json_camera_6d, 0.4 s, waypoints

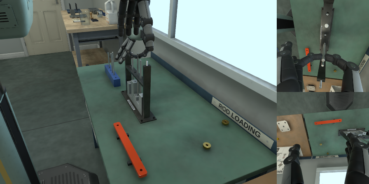R -2 -142 511, 1 87 50, -36 -46 81, 126, tips 0 -75 145, 23 74 147, 0 74 147, -23 74 147. L -5 -151 895, -5 88 47, 93 -12 34, 2, tips 0 12 128, 23 -87 141, 0 -8 130, -23 -84 143. Base. Camera 570, -1 -87 -49
{"right": {"position": [-0.002, -0.142, 0.511], "rotation": [-0.934, 0.181, -0.307, -0.357, -0.461, 0.813], "gripper": 0.126, "thumb": [0.000, -0.075, 0.145], "index": [0.023, 0.074, 0.147], "middle": [0.000, 0.074, 0.147], "ring": [-0.023, 0.074, 0.147]}, "left": {"position": [-0.005, -0.151, 0.895], "rotation": [-0.354, -0.460, 0.814, 0.934, -0.123, 0.337], "gripper": 0.002, "thumb": [0.000, 0.012, 0.128], "index": [0.023, -0.087, 0.141], "middle": [0.000, -0.008, 0.130], "ring": [-0.023, -0.084, 0.143]}, "base": [0.000, 0.000, 0.000]}

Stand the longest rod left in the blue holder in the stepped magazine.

{"right": {"position": [-0.002, -0.142, 0.511], "rotation": [-0.934, 0.182, -0.307, -0.357, -0.460, 0.813], "gripper": 0.126, "thumb": [0.000, -0.075, 0.145], "index": [0.023, 0.074, 0.147], "middle": [0.000, 0.074, 0.147], "ring": [-0.023, 0.074, 0.147]}, "left": {"position": [-0.005, -0.145, 0.898], "rotation": [-0.355, -0.461, 0.813, 0.933, -0.124, 0.338], "gripper": 0.000, "thumb": [0.000, -0.003, 0.118], "index": [0.023, -0.079, 0.144], "middle": [0.000, 0.017, 0.109], "ring": [-0.023, -0.089, 0.140]}, "base": [0.000, 0.001, 0.000]}
